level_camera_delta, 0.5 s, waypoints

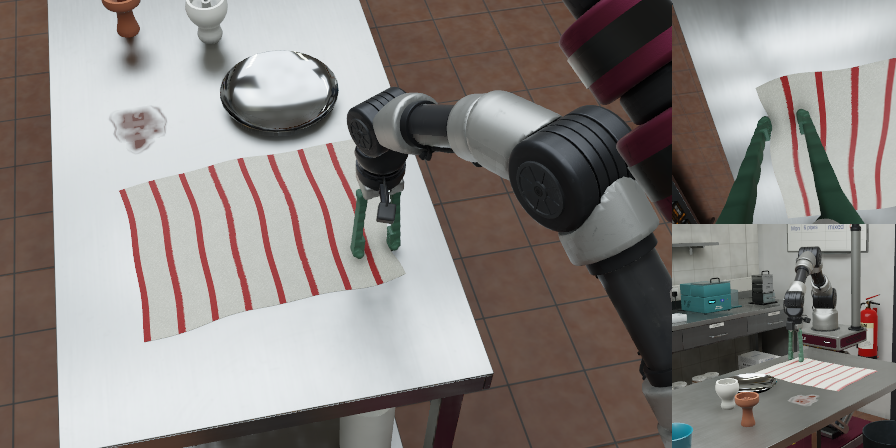R 62 1127 866, 0 100 0, -96 -1 -28, 39. Camera 2044, 0 78 63, 100 0 0

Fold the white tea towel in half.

R501504500500500499480
